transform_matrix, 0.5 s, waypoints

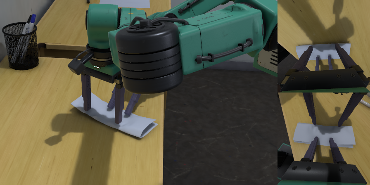R 381 270 15, -20 68 -70, 96 28 0, 40. L 369 334 35, 1 1 -100, 96 28 1, 80. Camera -271 811 572, 63 -58 -52, -66 -75 3
right matrix: -0.199 0.960 -0.200 0.381 0.676 0.282 0.681 0.270 0.709 0.000 -0.705 0.015; gripper: 0.040
left matrix: -0.283 0.959 0.010 0.369 0.959 0.283 0.008 0.334 0.005 0.012 -1.000 0.035; gripper: 0.080

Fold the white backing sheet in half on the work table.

right matrix: -0.200 0.960 -0.197 0.381 0.681 0.281 0.676 0.270 0.705 0.001 -0.709 0.012
left matrix: -0.283 0.959 0.003 0.313 0.959 0.283 0.002 0.318 0.001 0.003 -1.000 0.013
